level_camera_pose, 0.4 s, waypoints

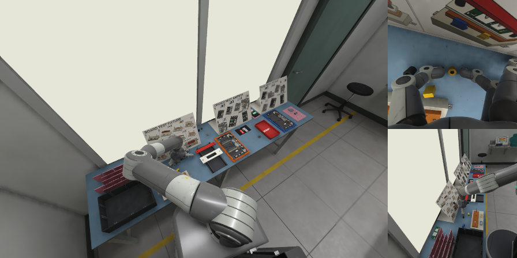R -121 1055 555, 2 100 1, 77 -2 64, 30, tips 0 -28 158, 30 123 159, 0 26 160, -30 122 159. Base. Camera 1060, 0 76 65, 100 0 0
R470764389502600501577498564030t500500500i500500500m500500500r500500500 B500500500

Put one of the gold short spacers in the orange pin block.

R470764389502600501577498564019t500505500i500502498m500493500r500503497
